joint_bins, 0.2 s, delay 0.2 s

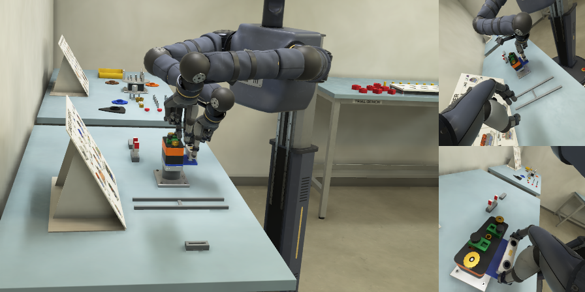R joints 83 -8 -104 92 95 -115 -136, 361 20 955, 23 -10 -97, -43 -90 -1, 81, tips 15 -1 125, 23 96 127, 6 94 126, -10 43 56, -22 42 51. L joints 100 42 -106 56 138 -92 -98, 582 291 1088, 0 0 -100, 34 94 0, 26, tips 14 -26 124, 24 -67 125, 6 -67 125, -10 -40 66, -22 -39 60. Torso joints 752. Base. Camera 1465 1550 1490, -60 -76 -27, -79 60 8

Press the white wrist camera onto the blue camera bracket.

127 128 127 127 127 129 128 175 128 128 128 128 128 128 128 128 128 128 128 128 128 128 128 128 128 128 128 128 128 128 70 128 128 128 128 128 128 128 128 128 128 128 128 128 128 128 128 128 128 128
